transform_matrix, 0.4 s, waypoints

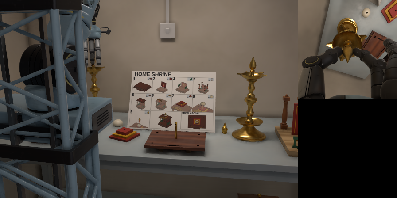R 777 226 328, 0 0 -100, -91 -42 0, 24, tips 0 -24 175, 30 96 175, 0 23 178, -30 97 176. Camera -702 -481 521, 93 26 -25, 26 -96 -2
matrix: 0.416 -0.909 0.001 0.777 -0.909 -0.416 -0.004 0.226 0.004 0.001 -1.000 0.328; gripper: 0.024; thumb: 0.000 -0.024 0.175; index: 0.030 0.096 0.175; middle: 0.000 0.023 0.178; ring: -0.030 0.097 0.176

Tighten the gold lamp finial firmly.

matrix: -0.194 -0.981 -0.001 0.777 -0.981 0.194 -0.003 0.226 0.003 0.001 -1.000 0.327; gripper: 0.009; thumb: 0.000 -0.016 0.173; index: 0.030 0.095 0.176; middle: 0.000 0.008 0.173; ring: -0.030 0.095 0.177
